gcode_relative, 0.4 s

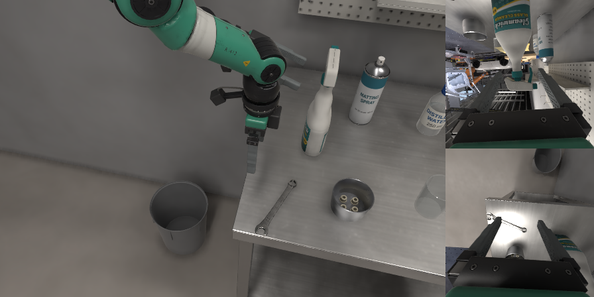R 336 3 132, 0 0 -100, 0 100 0, 80. L 389 189 214, 94 -2 -34, 3 100 0, 80. Base. Camera 407 -519 784, -17 61 -77, 97 26 -1

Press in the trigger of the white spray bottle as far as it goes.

T2 G91 G1 X35.2 Y3.1 Z-1.2 A0.0 B-0.1 C0.4 S80.0
